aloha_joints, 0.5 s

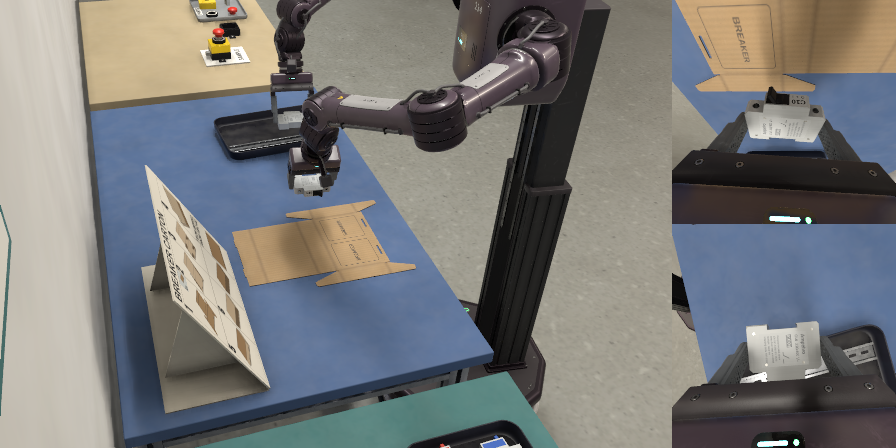R joints 91 60 -115 88 -55 20 -150, 494 -291 115, 0 38 -93, 100 0 0, 86. L joints 79 34 -100 91 -52 6 56, 495 32 114, 0 -44 -90, 100 1 0, 86. Torso joints 854. Base. Camera 727 1416 1029, -17 -79 -59, -98 18 4
[1.383, 0.592, -1.743, 1.582, -0.916, 0.096, 0.976, 0.78, 1.587, 1.056, -2.001, 1.541, -0.959, 0.354, -2.614, 0.78, 0.854, 0.000, 0.000, 0.000]

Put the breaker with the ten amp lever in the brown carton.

[1.383, 0.575, -1.745, 1.557, -0.919, 0.105, 0.973, 0.65, 1.581, 1.042, -2.004, 1.514, -0.957, 0.368, -2.622, 0.65, 0.854, -0.069, 0.046, 0.153]
